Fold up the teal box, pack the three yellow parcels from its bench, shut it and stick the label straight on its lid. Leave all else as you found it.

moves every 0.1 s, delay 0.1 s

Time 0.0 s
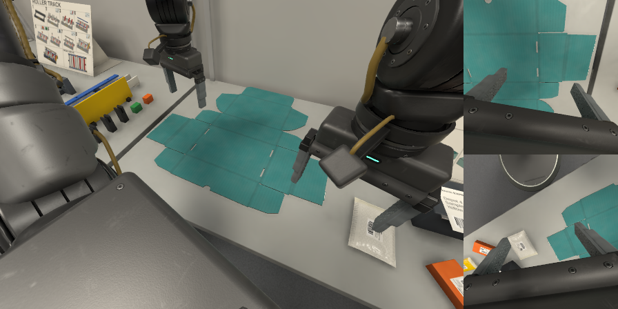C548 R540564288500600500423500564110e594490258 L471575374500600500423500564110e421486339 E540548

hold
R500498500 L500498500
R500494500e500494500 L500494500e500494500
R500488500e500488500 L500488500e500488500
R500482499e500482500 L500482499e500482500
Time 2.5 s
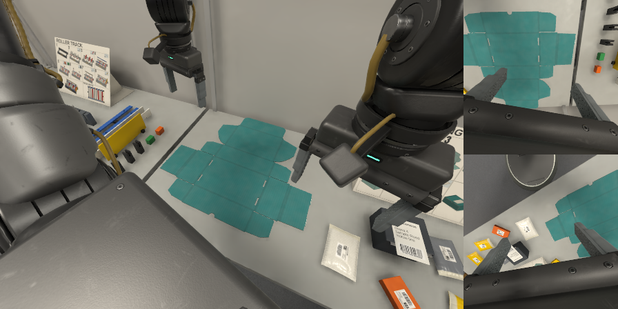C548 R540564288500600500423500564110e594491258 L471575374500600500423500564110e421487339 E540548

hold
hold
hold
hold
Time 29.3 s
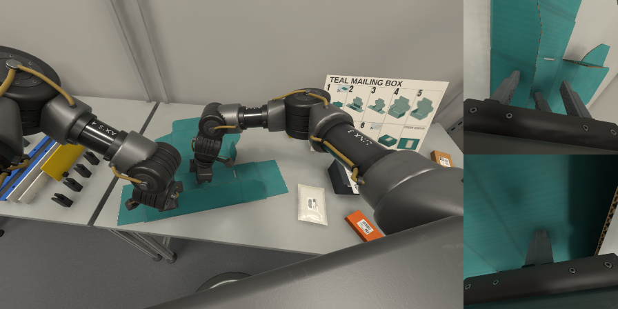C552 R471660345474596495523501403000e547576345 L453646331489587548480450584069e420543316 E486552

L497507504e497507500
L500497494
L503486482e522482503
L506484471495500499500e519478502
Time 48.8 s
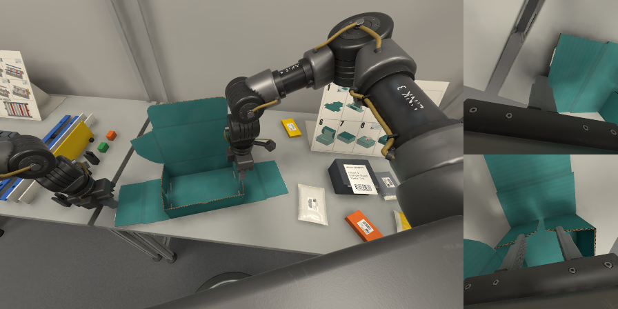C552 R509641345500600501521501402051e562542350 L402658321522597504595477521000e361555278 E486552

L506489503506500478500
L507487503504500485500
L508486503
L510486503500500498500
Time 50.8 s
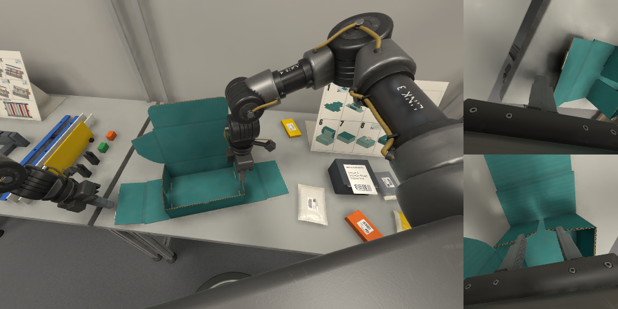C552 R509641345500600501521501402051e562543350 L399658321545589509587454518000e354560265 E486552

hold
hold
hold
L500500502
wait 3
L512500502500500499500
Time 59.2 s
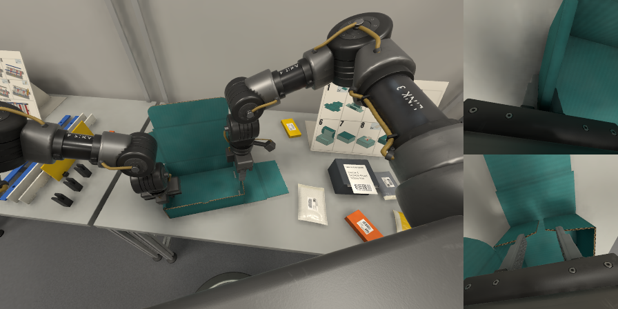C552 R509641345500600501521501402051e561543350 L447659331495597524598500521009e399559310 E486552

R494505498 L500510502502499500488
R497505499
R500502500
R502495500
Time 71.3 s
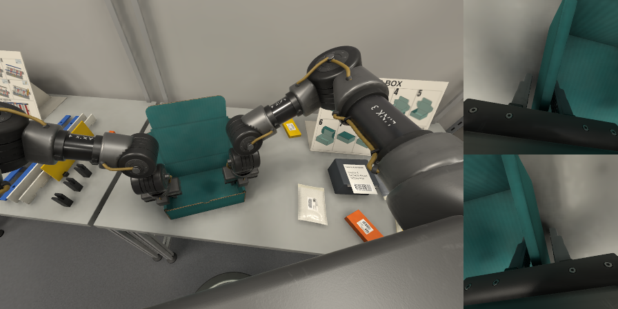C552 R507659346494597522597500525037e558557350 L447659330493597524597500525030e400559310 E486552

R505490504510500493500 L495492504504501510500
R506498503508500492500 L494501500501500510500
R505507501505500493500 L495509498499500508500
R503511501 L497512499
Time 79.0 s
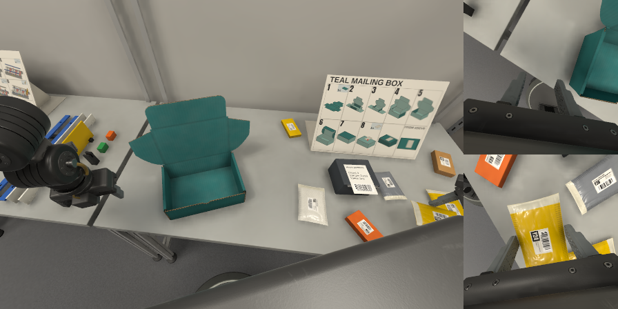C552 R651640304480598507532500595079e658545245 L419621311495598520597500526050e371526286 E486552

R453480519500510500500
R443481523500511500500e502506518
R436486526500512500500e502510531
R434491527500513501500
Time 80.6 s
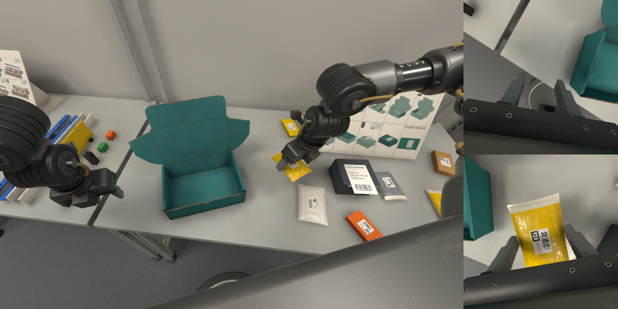C552 R545628345490598518586500551079e613541336 L419621311494598520597500526050e371526285 E486552

R428499491500508501500e410483526
R429499487500507501500e412485517
R429499485500506501500e415493509
R429500484500506500500e418499502
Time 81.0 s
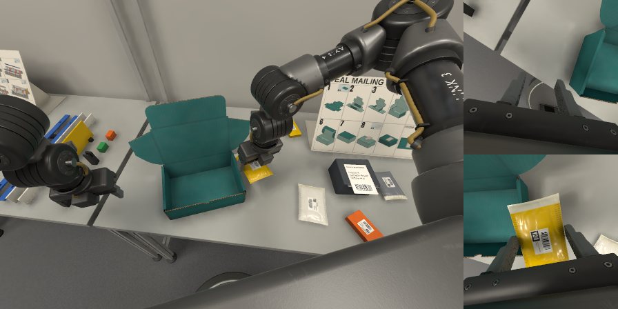C552 R515627342492598519591500540079e576533348 L419621311494598520597500526050e371525285 E486552

R429500484500506500500e418496493
R429500484500506501500e420489484
R429502484500506501500e427494480
R433507485500506500500
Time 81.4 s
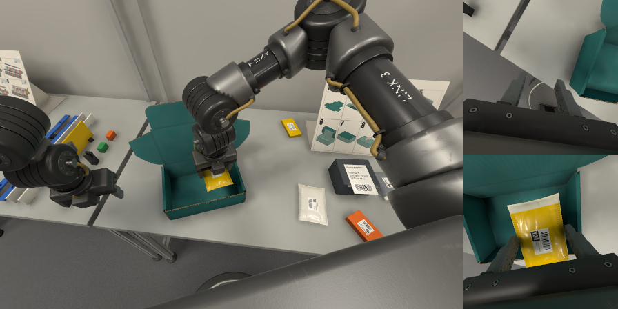C552 R485628335494598520595500532079e542531345 L419621311495598520597500526050e371526285 E486552

R447527490500505500500
R465548495500503501500e466546490
R483559501
R496557503
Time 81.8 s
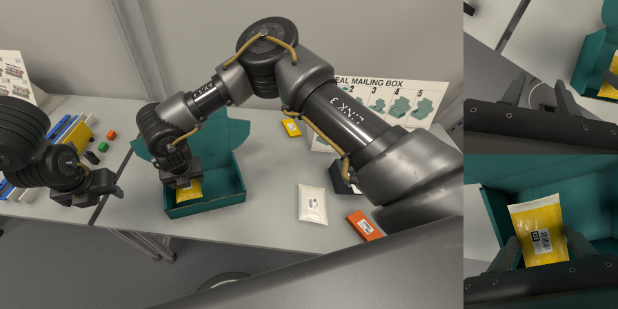C552 R465642332495598519597500526079e519541338 L419621311495598520597500526050e371526286 E486552

R502545503501500501500
R502532501501500500515
R502517500
hold
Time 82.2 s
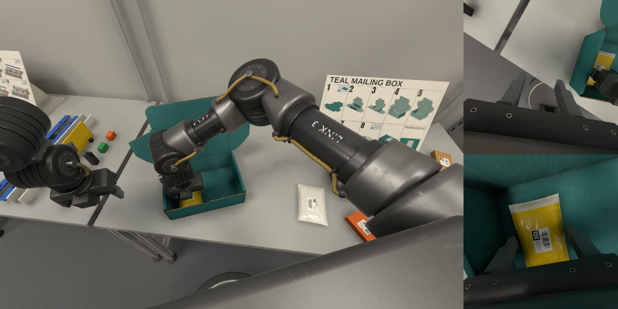C552 R464659332495598520597500526090e516557336 L419622311495598520597500526050e371526286 E486552

hold
hold
hold
R500500500
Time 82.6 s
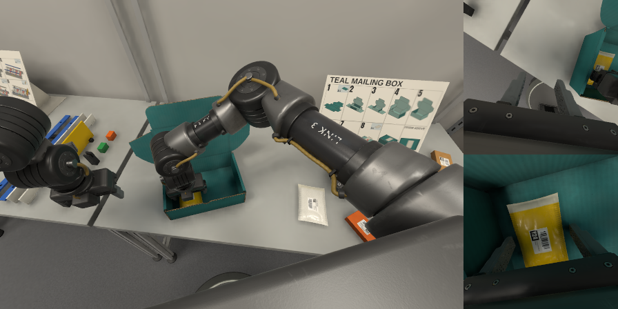C552 R465659332495598520597500526094e516558336 L419622311495598520597500526050e371526286 E486552

hold
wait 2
R501482499
R502462497
R508444495
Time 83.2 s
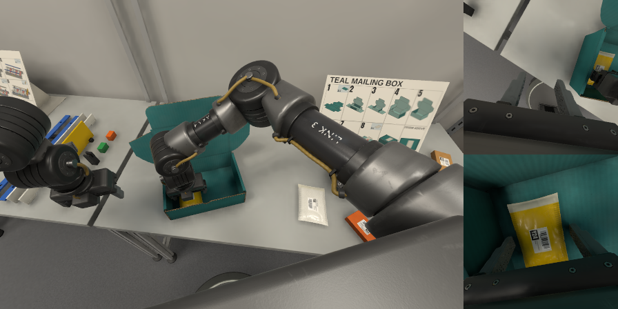C552 R465657332495598520597500526094e516556336 L419622311495598520597500526050e371526285 E486552

R519440493500501500513e518452508
R540451493500502500500e530455511
R561469494500503500500e542460513
R574487495499504499500e549472514
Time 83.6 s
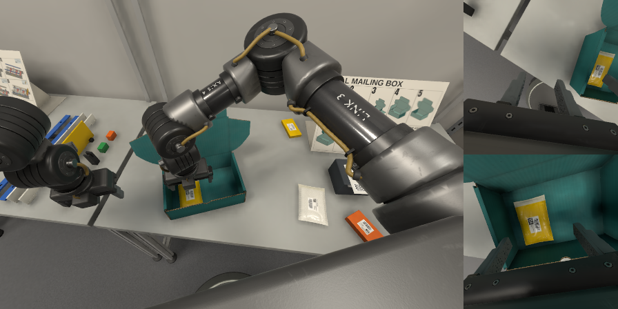C552 R474634330494598521597500525107e525538340 L419621311495598520597500526050e371526286 E486552

R579497496499505499500e554487515
R579503495497505498500e558497514
R579503495495504496500e565500512
R580503495491504495500e573501506
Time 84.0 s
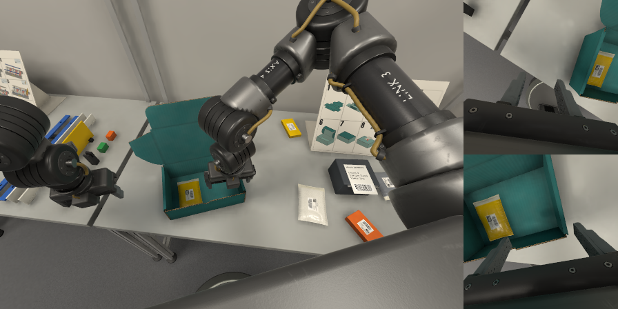C552 R504631328496598520598500519107e546531346 L419621311495598520597500526050e371526285 E486552

R580503495488504494500e585507501
R580503495486504496500
R579504494486504499500
R580503494488505503500
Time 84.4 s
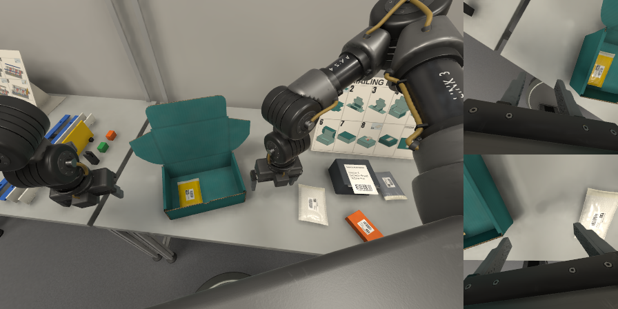C552 R537632326503600505599496514107e582533347 L419621311495598520597500526050e371525285 E486552

R579503494492505506500
R577503494498505507500e604516428
R576503494503505507500e594518413
R575502495509505505500
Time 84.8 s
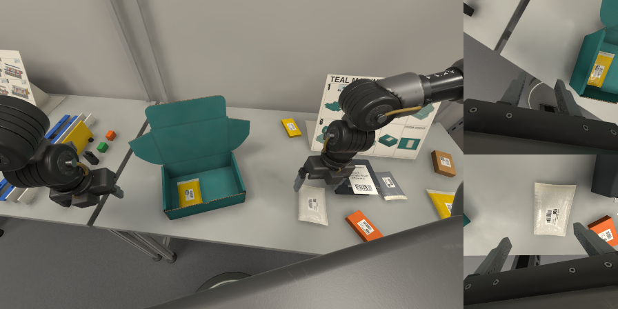C552 R570633324495600494600505507107e628539324 L419621311495598520597500526050e371525285 E486552

R576503495513505501500
R577503495513505497500
R577503495512504494500e526525409 Le500501500
R578503495510504493500e514507422
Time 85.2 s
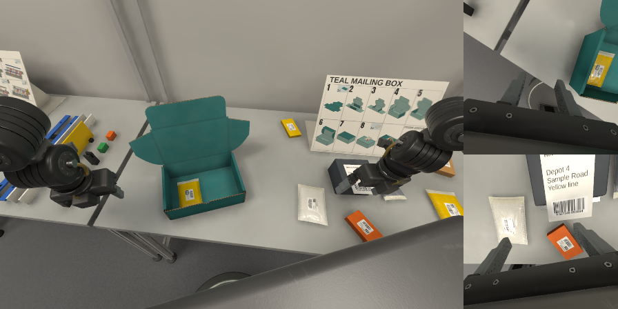C552 R601635322491599509600509501107e655553282 L419621311495598520597500526050e370526286 E486552

R579502496508505492500e507490436
R580501497505505494500
R580501497502504497500
R580502497501504499500
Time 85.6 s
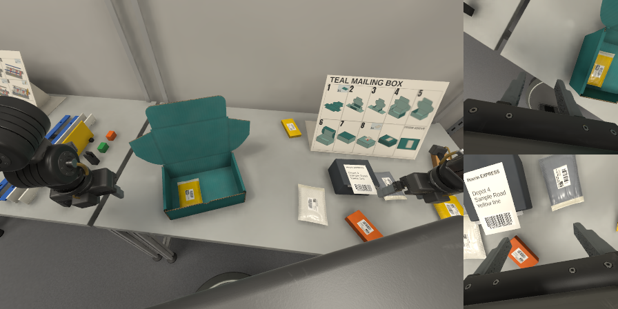C552 R634636320500598520600501496107e659553254 L419621311495598520597500526050e371526286 E486552

R578503497500504499500e499498488
R577502497500504499500e500499498
R573502497500504499500e501501507
R564501497500504499500
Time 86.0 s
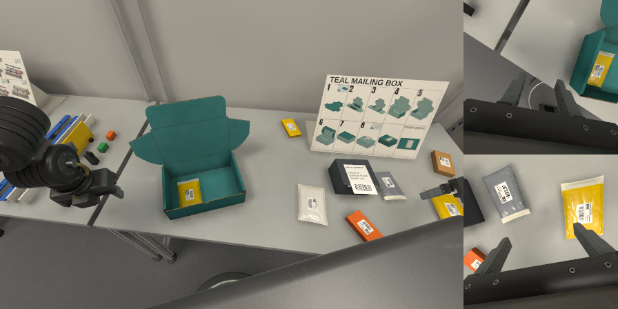C552 R667637318501598520600501491107e659551246 L419621311495598520597500526050e371526286 E486552

R551501498500503499500
R531500500
R512500502
hold
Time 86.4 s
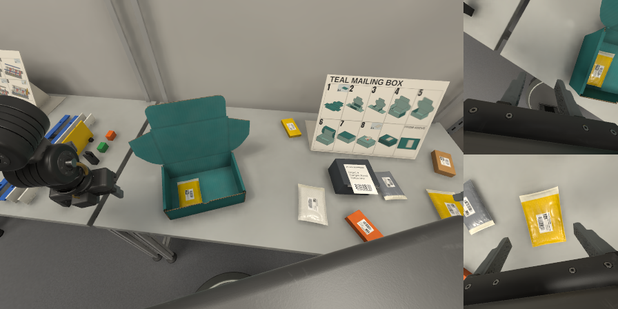C552 R688637316502598520599501487107e659550251 L419621311495598520597500526050e370526285 E486552

hold
hold
hold
hold
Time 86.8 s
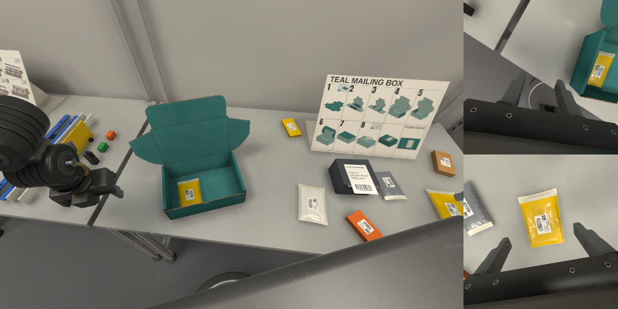C552 R689637317502598520599500487107e659550252 L419621311495598520597500526050e371526285 E486552

R500500501
hold
hold
hold
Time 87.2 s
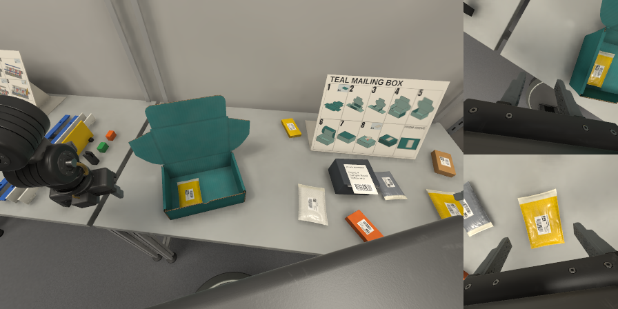C552 R689637317503598520599500487107e659550252 L419621311495598520597500526050e371526285 E486552

R501516501500500500503
R502532502
R502541503
R502542502e498514514
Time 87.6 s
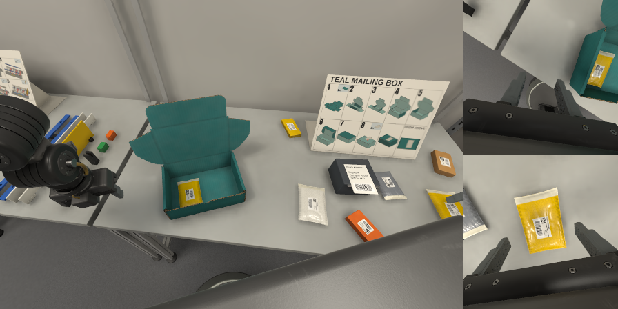C552 R689646318502598520599500487110e659552255 L419621311495598520597500526050e371526286 E486552

R501536501e498512513
R500526500501501499466
R499514499
hold
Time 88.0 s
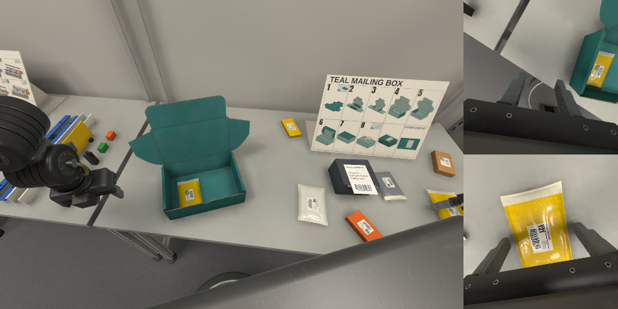C552 R689660318503598520599500486109e658556261 L419621311495598520597500526050e371526285 E486552

hold
hold
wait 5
R500499500
R500493500
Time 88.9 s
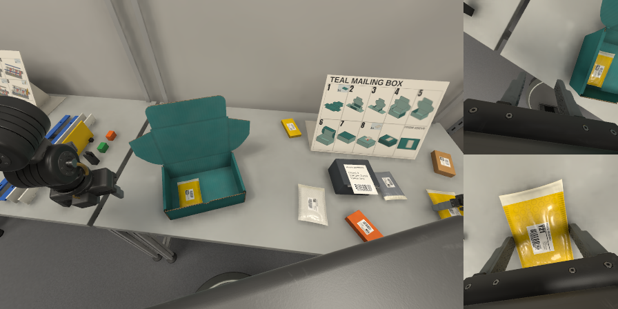C552 R689660318503598521599500486094e659556261 L419621311495598520597500526050e371526286 E486552

R500485500
R500475499
R500466499
R499461500
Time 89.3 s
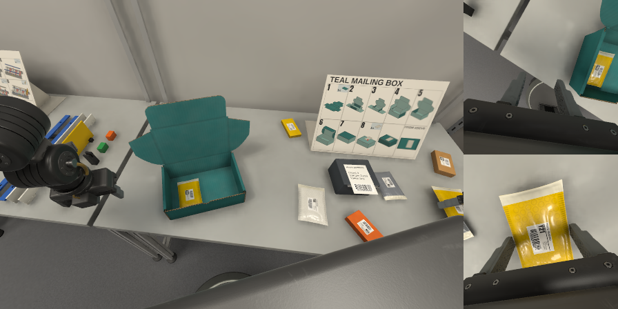C552 R689653318504598521599500486094e659555258 L419621311494598520597500526050e371526285 E486552

R499462500e501493489
R500475500
hold
hold
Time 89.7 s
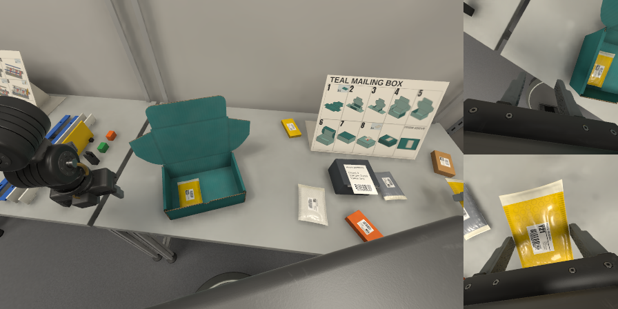C552 R690640318503598521599500486094e659552253 L419621311495598520597500526050e371526286 E486552

hold
hold
R483493504500499500500
R464486507500497500500
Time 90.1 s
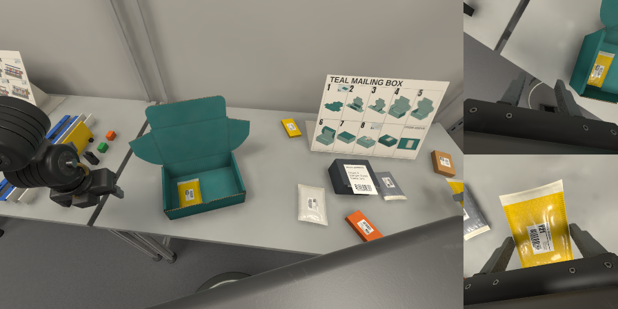C552 R689640318503598521599500486094e659551253 L419621311495598520597500526050e371526285 E486552

R448481510500496500500e501499490
R438480513500496501500e499502494
R431484515500496501500e501502505
R428490516500496501500e501494514
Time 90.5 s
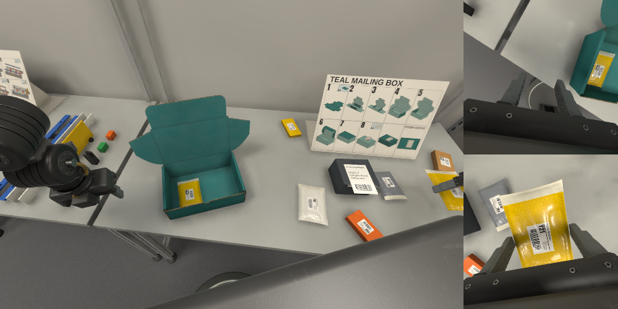C552 R667632323503598521600499491094e659551250 L419621311495598520597500526050e371526286 E486552

R426495516500495501500
R425498515499495501500
R424498515499496501500
R425498515500496501500
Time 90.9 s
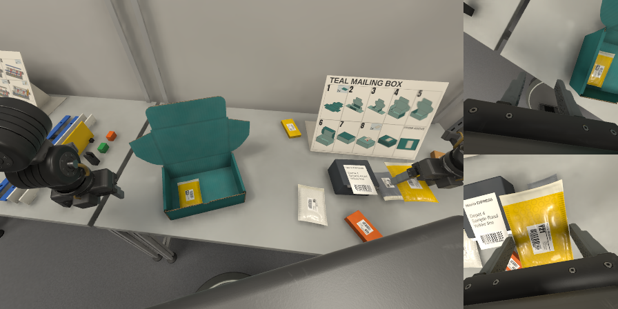C552 R636631329501598521600499497094e659550259 L419622311494598520597500526050e371526286 E486552

R426498516500495501500
R426498516500495501500
R426497516499496500500
R425497515499496500500e464500580 Le500500499
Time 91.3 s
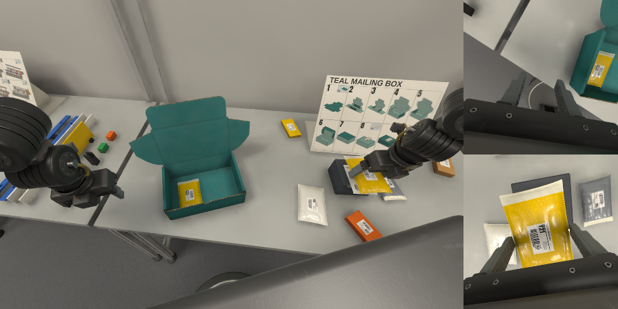C552 R605630336499598521600500504094e654550284 L419622311494598520597500526050e371526286 E486552

R425498515500495501500e454488580 Le500500499
R426497515500495501500e442472577
R427496515500496500500e432464572
R428496515500496500500e424465562
